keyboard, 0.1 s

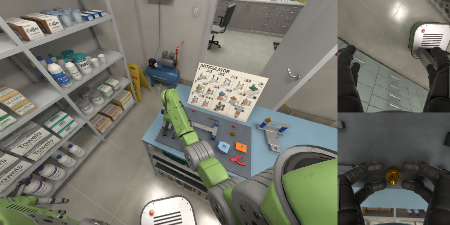R 7 685 461, 0 100 0, -33 0 -94, 26, tips 19 -21 130, 18 21 130, -18 21 131, -18 -21 131. L -484 607 11, 0 100 0, 98 0 17, 126, tips 18 74 147, 18 -74 147, -18 -74 147, -18 74 147. Base. Head -10 50. Camera 693, 0 77 64, 100 0 0

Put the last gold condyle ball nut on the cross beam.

R> x1
